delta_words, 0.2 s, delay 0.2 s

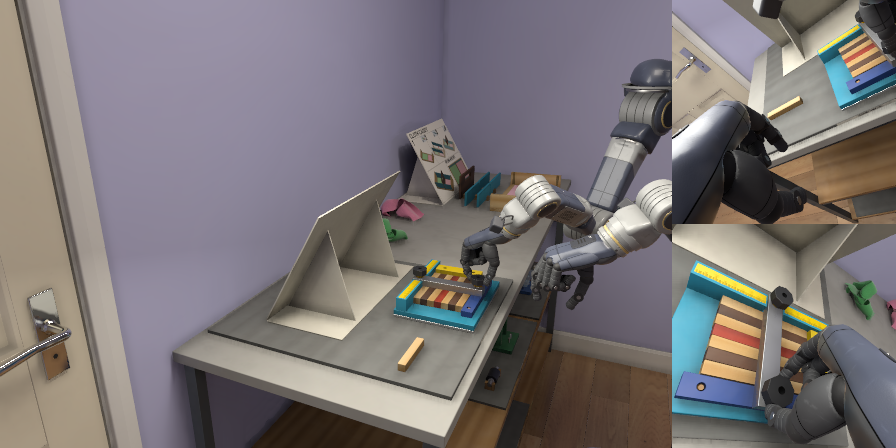R 301 513 1104, -1 100 1, -68 -1 73, 14, tips 15 27 124, 15 67 125, 7 45 62, -10 42 56, -22 42 51. L 377 450 873, -16 99 5, 94 17 -28, 26, tips 15 -19 124, 15 -75 125, 7 -44 74, -10 -40 66, -22 -39 59. Base. Camera 596, -1 32 95, 100 4 0

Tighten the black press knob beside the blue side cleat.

R down 1 ccw 48 tipright 1 open 3t500498500i500503500m500500500r500500500l501499501 L away 1 tipaway 0 close 1t500500500i500500500m500500500r500500500l500500499 B500500500
